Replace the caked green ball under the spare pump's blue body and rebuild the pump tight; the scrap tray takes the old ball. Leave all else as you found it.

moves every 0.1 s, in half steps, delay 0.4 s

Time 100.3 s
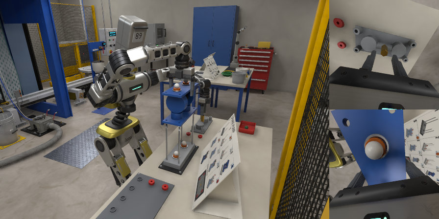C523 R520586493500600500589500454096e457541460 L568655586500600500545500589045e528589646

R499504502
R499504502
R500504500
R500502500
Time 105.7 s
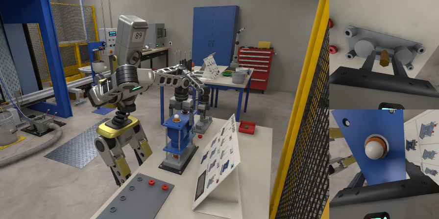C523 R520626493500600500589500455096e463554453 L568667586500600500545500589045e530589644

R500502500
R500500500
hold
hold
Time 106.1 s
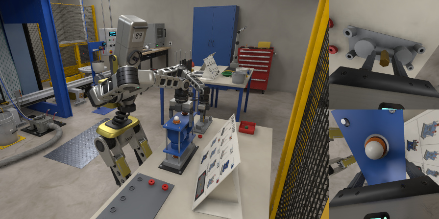C523 R520628493500600500589500455096e463555452 L568667586500600500545500589045e530589644

hold
L499500502500500500460
L499500502500500500460
L499500502500500500460
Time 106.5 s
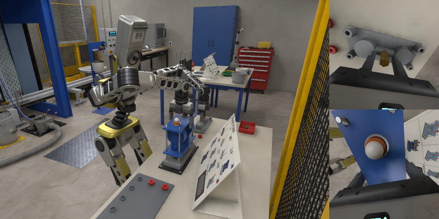C523 R520630493500600500589500455096e464556452 L568667586500600500545500589045e530589644

L500500500500500500477
R499494502 L500498500
R499500502 L498488499
R501512503 L497472501
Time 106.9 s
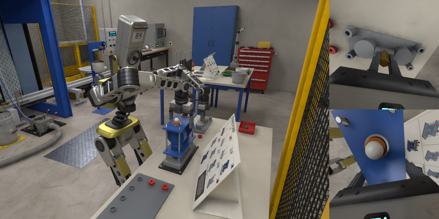C523 R520630493500600500589500455096e464556452 L568667587500600500545500589023e530589644

R501526503 L499432502
R499538502 L497394505
R497532501e508510503 L497372501
R497518501e505506503 L499366497
R500508500e503502502 L501364496
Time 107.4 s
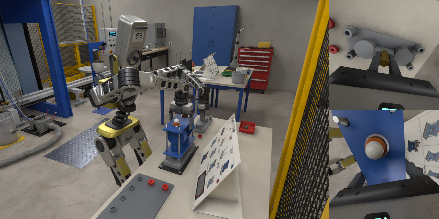C523 R520632493500600500589500455096e464557452 L567665587500600500545500589023e529589644

R498504499e502500501 L502362497
L501366498
R498496499 L500374500
L499392502
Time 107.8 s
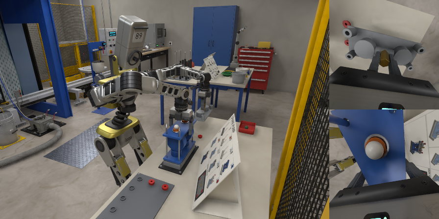C523 R520640493500600500589500454096e466560452 L567637587500600500545500589023e527587646

L497418501e510472485
L497454501e503478492
L500482500
L500494500
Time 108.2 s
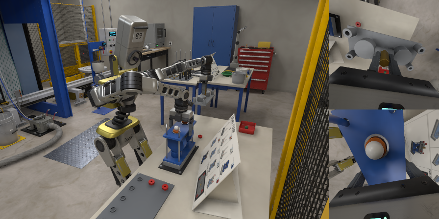C523 R520641493500600500589500454096e466560452 L568610587500600500545500589023e531580642

hold
hold
hold
hold
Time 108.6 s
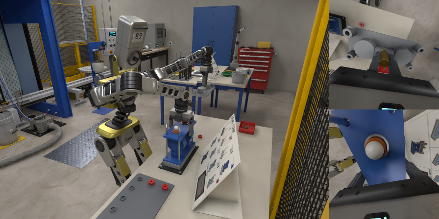C523 R520641493500600500589500454096e466560452 L567602587500600500545500589023e531578641

hold
L497498501
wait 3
R500492500
hold
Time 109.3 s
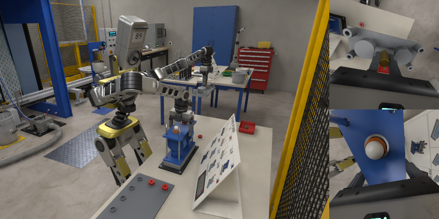C523 R520641493500600500589500454096e466560452 L567601587500600500545500589023e531578641

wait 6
R499500502500500500514
R499500502500500500512
R496502499
hold
R498500499
R500494500 L499498497
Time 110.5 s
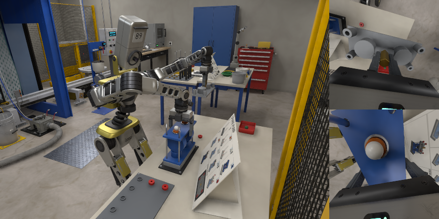C523 R520641493500600500589500454109e466560452 L567601587500600500545500589023e531578641

R500482500 L499498487
R501460498 L487496462
R497446493 L469492434
R488450475 L456492408
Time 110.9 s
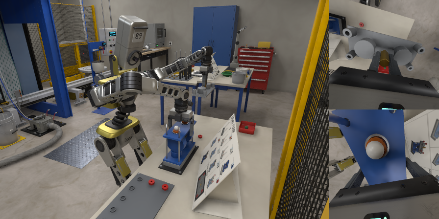C523 R520641493500600500589500454108e466560452 L567602587500600500545500589023e531578641

R474466452 L447494392
R458484422 L443490383e529448431
R444496396500500500500 L440484381
R437502381e407508438 L439482382
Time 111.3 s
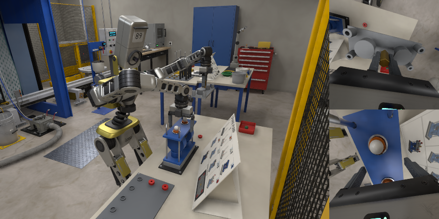C523 R520633493500600500589500454108e464557452 L564601579500600500545500589023e533575638

R436502380e402512445 L439488382
R440498388e407516455 L441492384
R444498393e415520465 L440494381
R447502392e422524472 L440496381
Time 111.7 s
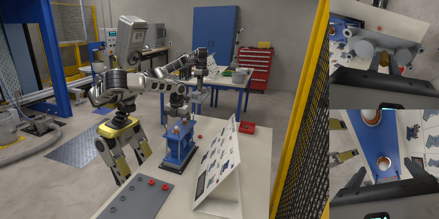C523 R512629477500600500589500454108e451556442 L552600555500600500545500589023e540565623

R449512399499494502500e429528477 L441496384
R457536431500474500500e450532481 L444496386
R466560465500448500500e471534486 L446498390
R477576492497420501500e484536487 L451502397
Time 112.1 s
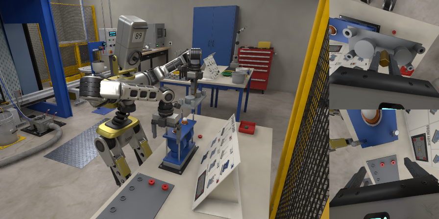C523 R498629450501600500589500454108e427561430 L538598527500600501545499589023e543554594

R483586503497402501500e498540489 L459504410
R484590509500392500500e499552487 L474508442
R483590508500390500500 L489512473
R483590508500392500500 L499514494
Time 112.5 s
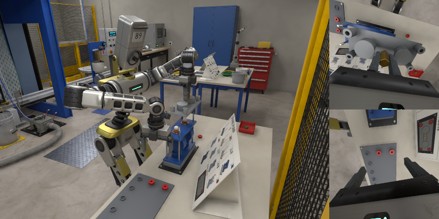C523 R489638437500600500598500480108e419569427 L526599503500600501545499589023e538551571

R487582508500400500500 L502514501
R489560505500426500500 L502508501
R494536501500456500500 L500502500
R497516501500480500500
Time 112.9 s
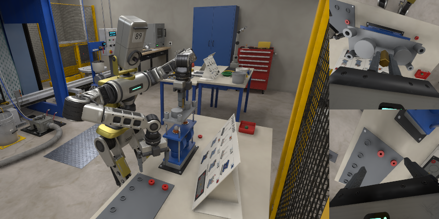C523 R486655438500600500588500547108e419577425 L521601492500600500545500589023e535552563

hold
hold
hold
L499500502
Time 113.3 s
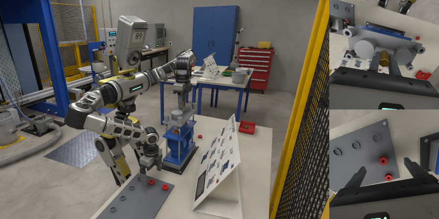C523 R484669439500600500548500588108e420583424 L521603492500600500545500589023e536553563

L499506502
L499508502
L499508502
L501508503
L502508501
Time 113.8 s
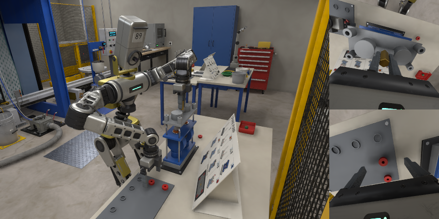C523 R484669439500600500547500588108e420583424 L521604492500600500545500589023e536553563

L502508501
L500510500
L498510499
L498508499
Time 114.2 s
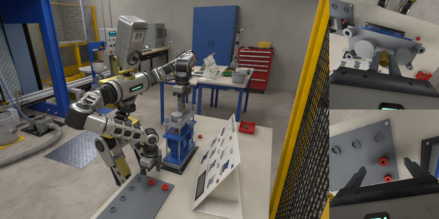C523 R484669439500600500547500588108e420583424 L521606493500600500545500589023e536554563

L500508500
L500510500
L500508500
L500506500
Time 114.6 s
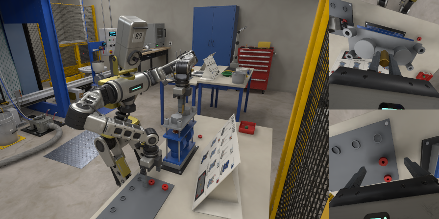C523 R484669439500600500547500588108e420583424 L521609493500600500545500589023e537555563

L500508500
L500510500
L499508502
L499506502
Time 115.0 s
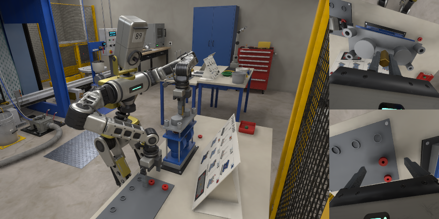C523 R484669439500600500547500588108e420583424 L521611493500600500545500589023e538556563

L499508502
L500508500
L500508500
L498508499
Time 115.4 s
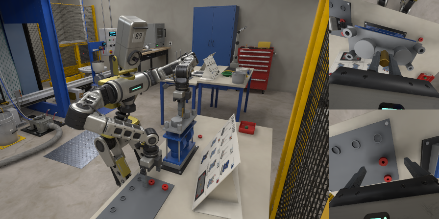C523 R484669439500600500547500588108e420583424 L521613493500600500545500589023e538557563

L497508501
L497508501
L500508500
L501510498
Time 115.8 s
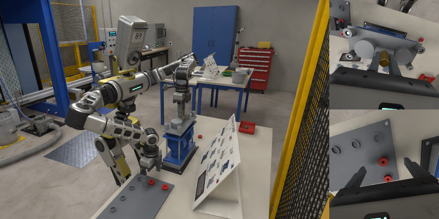C523 R484669439500600500547500588108e420583424 L520615493500600500545500589023e539558563

L500510500
L499510502
L500508500
L500508500
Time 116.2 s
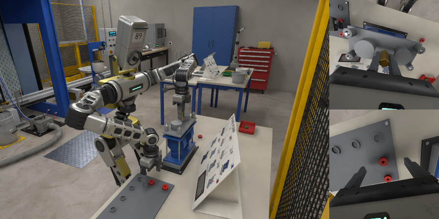C523 R484669439500600500547500588108e420583424 L520618493500600500545500589023e539559562

L500504500e498496499
L500502500e497494501
hold
hold
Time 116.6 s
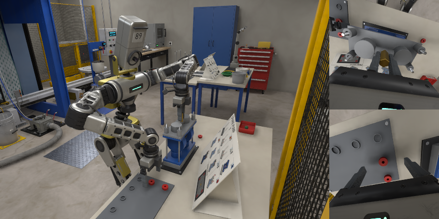C523 R484669439500600500547500588108e420583424 L520620493500600500545500589023e539560562

L500498500
hold
hold
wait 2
R498500499501500498460 L500500500500500500521
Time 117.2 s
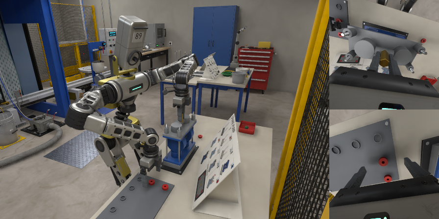C523 R484669439500600500547500588108e420583424 L520620493500600500545500589023e539559562

R498500499501500498460
R500500500500500500460
R502500501499500502477
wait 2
L500496500
